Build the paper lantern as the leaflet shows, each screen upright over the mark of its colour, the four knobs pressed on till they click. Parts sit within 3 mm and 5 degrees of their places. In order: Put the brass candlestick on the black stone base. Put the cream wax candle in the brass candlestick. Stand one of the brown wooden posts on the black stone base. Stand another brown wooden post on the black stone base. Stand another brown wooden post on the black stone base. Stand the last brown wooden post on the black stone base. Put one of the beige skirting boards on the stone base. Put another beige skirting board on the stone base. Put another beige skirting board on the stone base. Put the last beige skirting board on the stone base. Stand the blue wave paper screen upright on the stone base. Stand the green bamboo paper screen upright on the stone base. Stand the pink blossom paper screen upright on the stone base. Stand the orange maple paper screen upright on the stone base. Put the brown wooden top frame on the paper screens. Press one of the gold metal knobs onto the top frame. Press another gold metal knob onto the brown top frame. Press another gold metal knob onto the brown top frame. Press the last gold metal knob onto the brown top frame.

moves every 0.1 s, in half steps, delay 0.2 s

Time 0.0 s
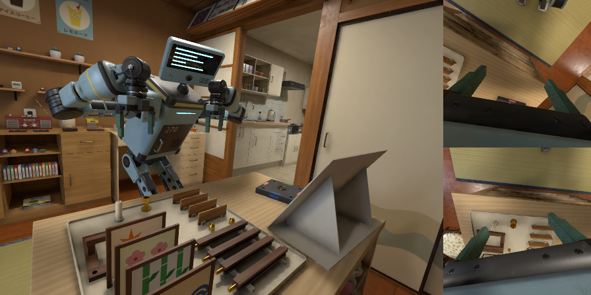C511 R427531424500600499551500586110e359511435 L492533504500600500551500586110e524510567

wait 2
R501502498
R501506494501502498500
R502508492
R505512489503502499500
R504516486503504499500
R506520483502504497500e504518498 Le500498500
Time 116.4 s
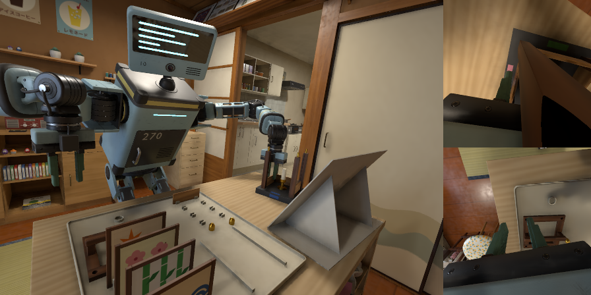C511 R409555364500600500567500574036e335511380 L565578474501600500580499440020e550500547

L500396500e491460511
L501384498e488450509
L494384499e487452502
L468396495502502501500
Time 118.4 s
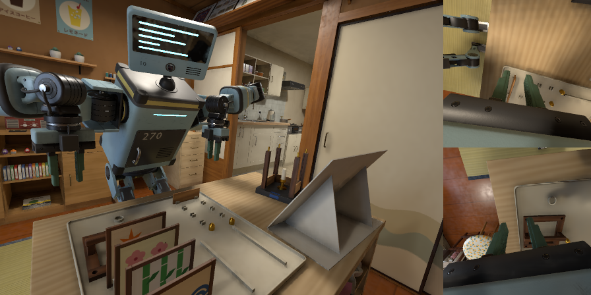C511 R409554364500600500567500574036e335511380 L493556445501600501569500428028e537482506

L439558430497506501500e448544419
L457552451e462534447
L479544473
L493524489
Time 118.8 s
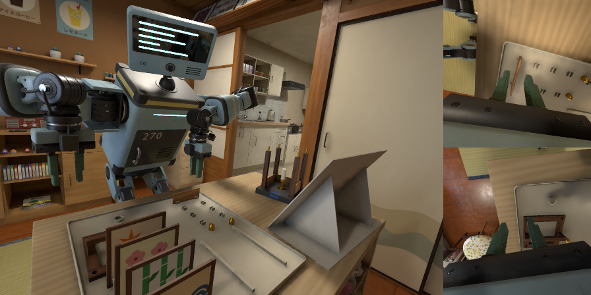C511 R409554364500600500567500574036e335511380 L478569430500600501566500425028e526490486

L500508496500502500500
hold
hold
L500518500
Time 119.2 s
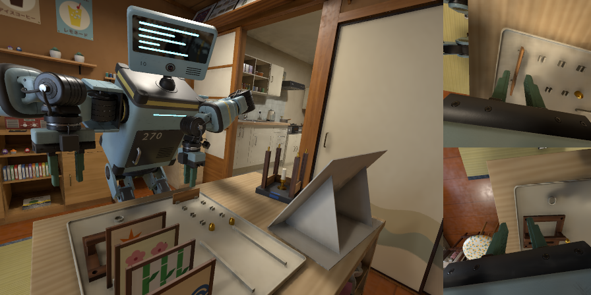C511 R409554365500600500567500574036e335511380 L475575426500600500566500425028e523494481

L499534502
L499540502
L500534500
L500522500
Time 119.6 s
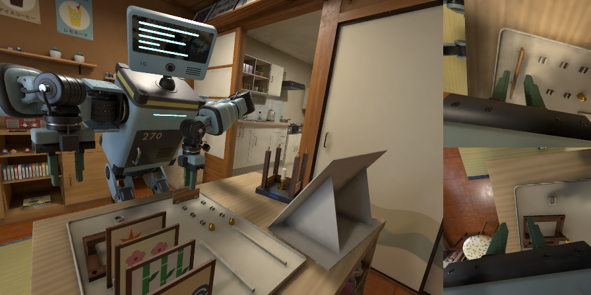C511 R409555364500600500567500574036e335511380 L475579426500600500565500424028e523496481

hold
hold
L502498501499500502472
hold
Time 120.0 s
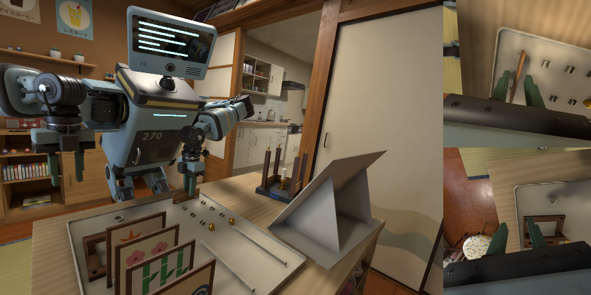C511 R409555364500600500567500574036e335511380 L475584426500600500565500424028e523500480

L500500500500500500500
hold
hold
hold
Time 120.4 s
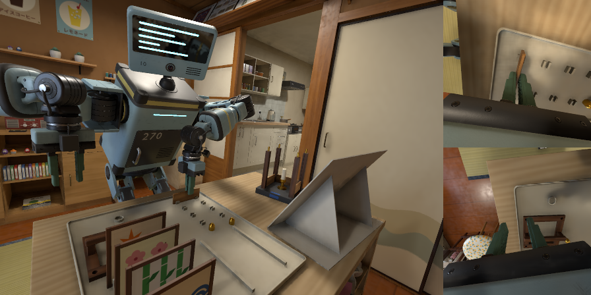C511 R409554364500600500567500574036e335511380 L476583426500600500565500424005e524500480

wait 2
L500474500
L506444501500502500500e503464511
L526420507500512500500e516452528
L551412512500522500500e532454548
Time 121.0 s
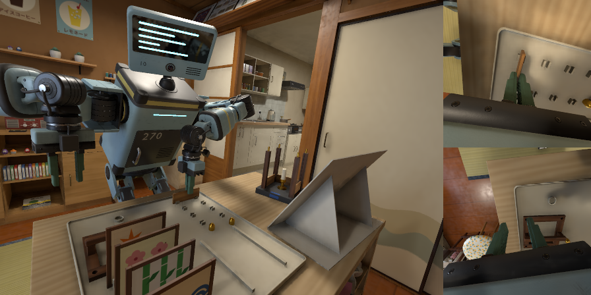C511 R409555364500600500567500574036e335511380 L475581426500600500565500424004e524499481

L579424520500532500500e546468563
L599438525500540500500e549478570
L607450528502546501500
L608450526501546498500
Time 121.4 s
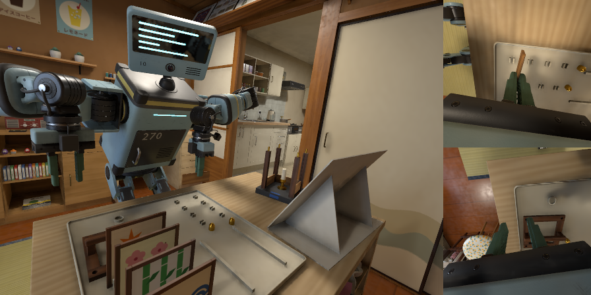C511 R409554364500600500567500574036e335511380 L486564429500600499553499415004e530489490

L608450526501546498500
L608450526501546498500e528492562
L608452526500546500500e523492558
L608452526500546500500e518494551
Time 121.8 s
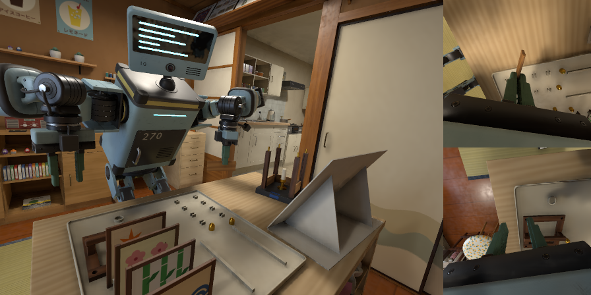C511 R409555364500600500567500574036e335511380 L509553435500600500521500402004e540488506

L607450528501546498500
L607450528501546498500
L608452526500548500500
L608452526500546500500e504496524
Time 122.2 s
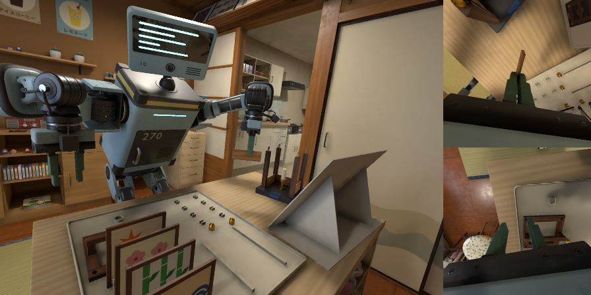C511 R409555364500600500567500574036e335511380 L533542440500600500487500401004e544487517

L606452525499546497500e500488512
L600454524499544497500
L576472518500532500500
L547492512500520500500
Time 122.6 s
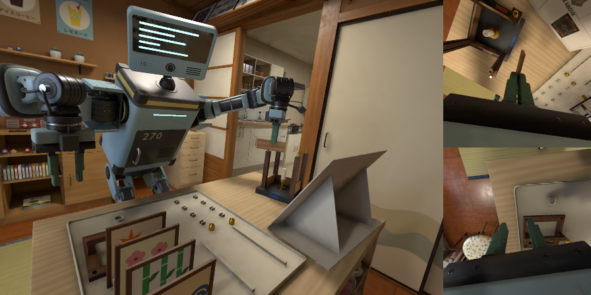C511 R409554364500600500567500574036e335511380 L557531446500600500454500411004e545486522

L522502506501510498500
L506502501
hold
hold
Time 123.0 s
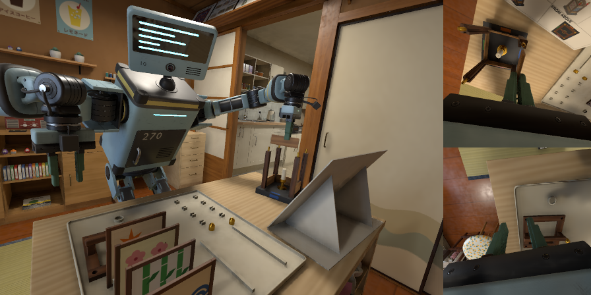C511 R409555364500600500567500574036e335511380 L568528449500600500440500420004e545487522

hold
hold
L498504499
L499510497500502500500
L499512497
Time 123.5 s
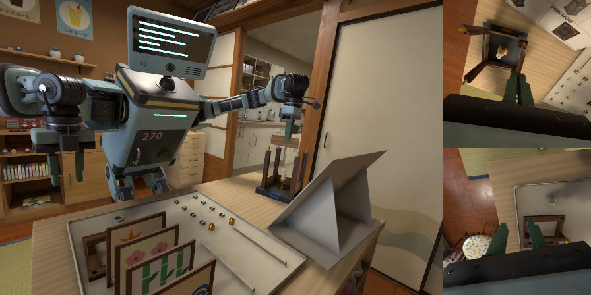C511 R409555364500600500567500574036e335511380 L568528449500600500440500420004e545487522

L498510499
L498510499
L500512500
L500512500
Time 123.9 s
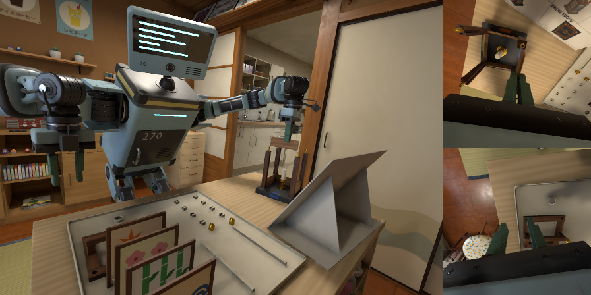C511 R409555364500600500567500574036e335511380 L568530449500600500439500421004e545488522

L500510500
L500512500
L500512500
L500512500
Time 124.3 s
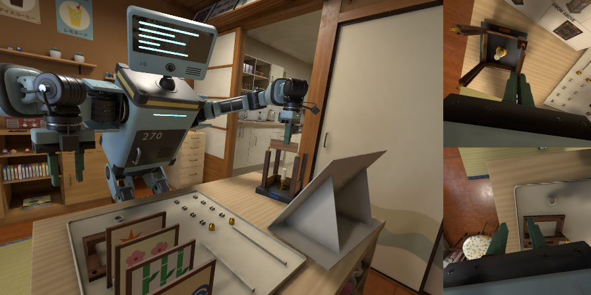C511 R409555364500600500567500574036e335511380 L568532449500600500439500421004e546489522

L500512500
L500512500
L500510500
L500510500
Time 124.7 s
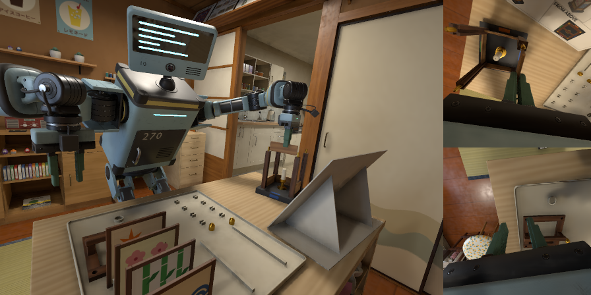C511 R409555364500600500567500574036e335511380 L568535449500600500439500421004e546491522

L500510500
L500508500
hold
L500502500
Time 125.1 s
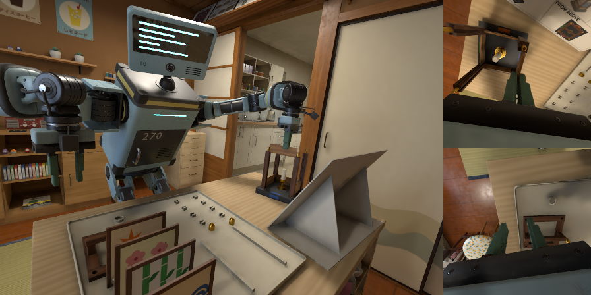C511 R409555364500600500567500574036e335511380 L568537449500600500439500421004e547492523

hold
hold
L500514500e500498500
L500536500
L500558500
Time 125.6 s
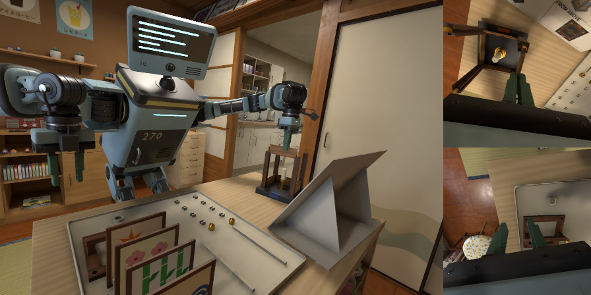C511 R409555364500600500567500574036e335511380 L568538449500600500439500421004e547492523

L502572501
L500578500
L500580500e507532504
L500580500e503528502
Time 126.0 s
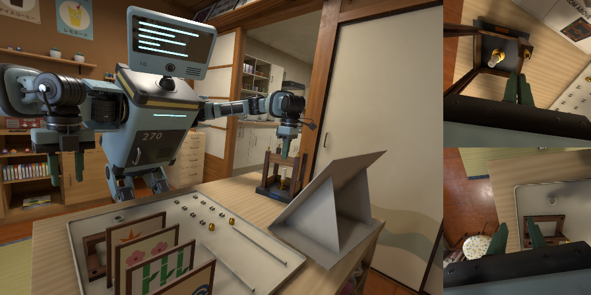C511 R409555364500600500567500574036e335511380 L568549449500600500439500421004e548496523

L500578500498500499500
L500574500
L500564500
L500548500
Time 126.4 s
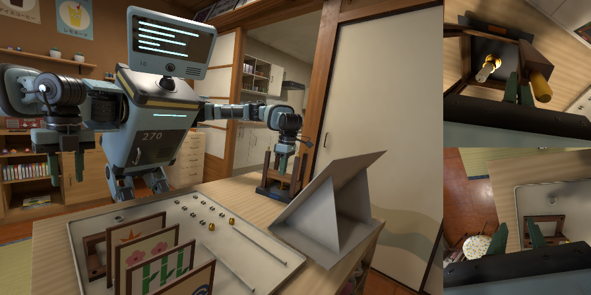C511 R409555364500600500567500574036e335511380 L568567449500600500439500421004e549504523

L500532500
L500516500
hold
hold
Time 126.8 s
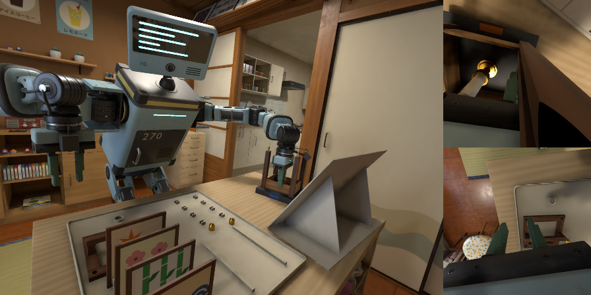C511 R409555364500600500567500574036e335511380 L568578449500600499439500421004e549509523

L498500499500500500516
hold
L500500500
hold
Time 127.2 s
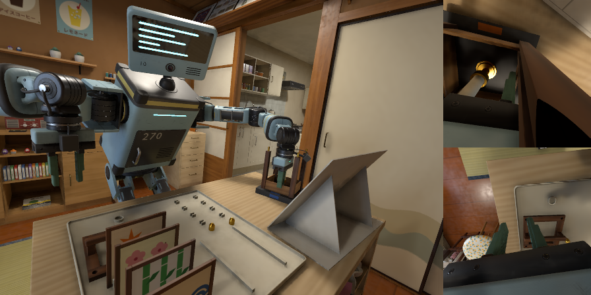C511 R409555364500600500567500574036e335511380 L568578448500600500439500421015e549510523

hold
hold
L500476500
L500450500e499468506
L501420498
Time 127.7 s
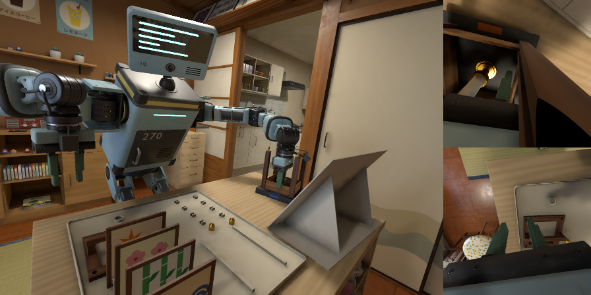C511 R409555364500600500567500574036e335511380 L568577449500600500439500421020e549509523

L500400500
L500388500
L500386500e491448499
L500390500e489448495
